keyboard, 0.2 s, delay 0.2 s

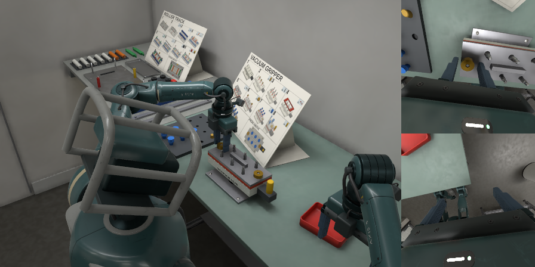R 296 621 512, 0 100 0, 57 0 -82, 110. L 67 721 1046, 0 100 0, 49 0 -87, 45. Base. Camera 821, 0 54 84, 100 1 0

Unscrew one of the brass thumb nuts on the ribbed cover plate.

L> a1 x25
